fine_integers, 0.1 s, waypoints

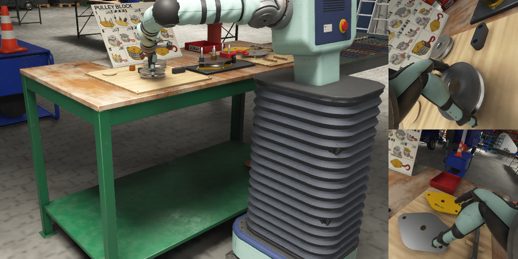R 552 -397 995, 0 53 -85, 100 0 0, 59, tips 13 -9 103, 13 89 104, 5 36 62. L 512 344 876, 0 0 -100, -82 57 0, 81, tips 13 20 98, 18 -95 101, 4 -94 103. Base. Camera -817 1302 1248, 70 -62 -35, -66 -75 1
55156,-39722,99515,-19102,-19072,-5449,5915,1320,-938,10328,1285,8853,10384,511,3621,6227,51238,34385,87628,14625,-27797,23,8060,1289,1988,9810,1792,-9529,10071,355,-9406,10261,0,0,0

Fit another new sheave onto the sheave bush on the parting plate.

55203,-39726,99483,-19107,-19076,-5435,5974,1276,-1006,10326,1293,8847,10400,513,3622,6237,51346,34345,87612,14619,-27788,17,8060,1255,1230,10148,1736,-8402,10498,350,-8909,10430,-19,-30,0
